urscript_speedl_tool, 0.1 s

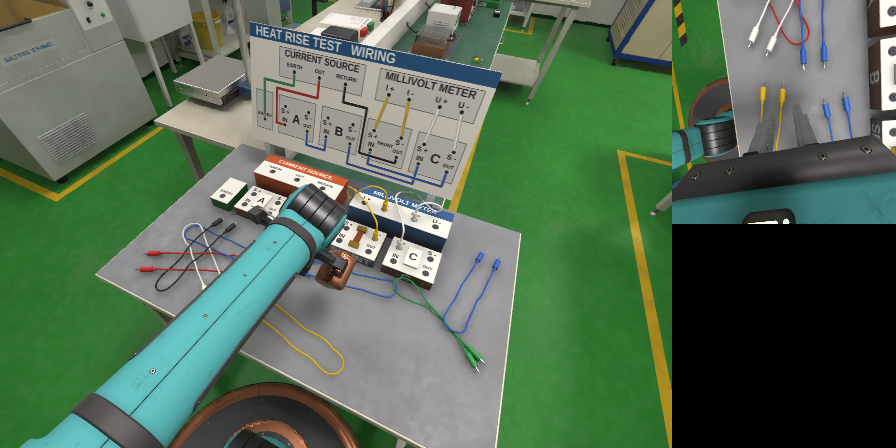R -113 567 346, -37 92 12, 32 0 95, 26. Camera 1484, 1 76 65, 100 -2 0

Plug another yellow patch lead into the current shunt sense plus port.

speedl(in_tool([-0.031, -0.033, 0.122, -0.24, 0.08, 0.56]), a=5)
rq_move(195)
